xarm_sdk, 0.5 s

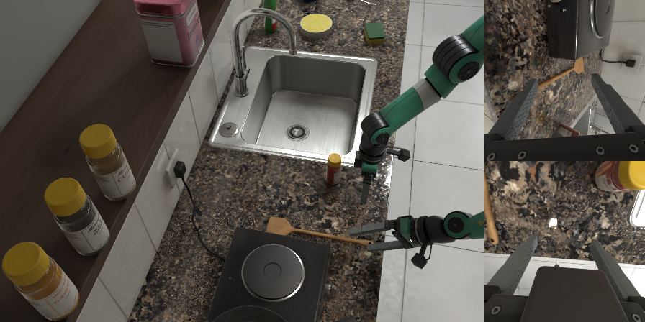R 336 3 72, 0 0 -100, 0 -100 0, 80. L 324 193 100, 83 0 -56, 56 9 82, 80. Base. Camera 365 867 1224, 23 -59 -77, -96 -26 -8
right.set_servo_cartesian([335.9, 3.1, 72.3, -180.0, 0.0, 0.0])
right.set_gripper_position(850)
left.set_servo_cartesian([324.3, 192.5, 99.9, 124.3, 4.0, 93.0])
left.set_gripper_position(850)
base.move(0.0, 0.0, 0.0)

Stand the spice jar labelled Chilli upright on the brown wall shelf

right.set_servo_cartesian([336.0, 3.1, 72.3, -180.0, 0.0, 0.0])
left.set_servo_cartesian([327.6, 176.1, 115.6, 126.4, -26.8, 58.6])
